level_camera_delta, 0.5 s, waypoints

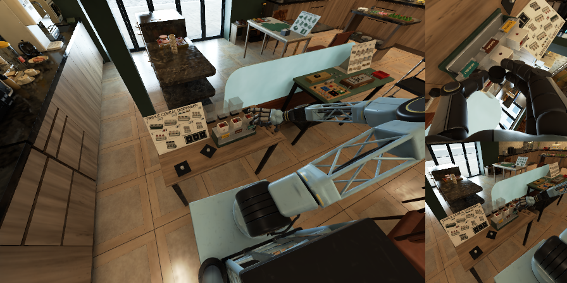R 313 715 707, -73 59 34, -63 -77 -1, 33, tips 0 -27 176, 30 17 176, 0 29 179, -30 95 176. Base. Camera 937, 0 80 60, 100 0 0

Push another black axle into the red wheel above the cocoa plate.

R451509470495466523485t500508498i500500500m500487496r500501500 B500500500
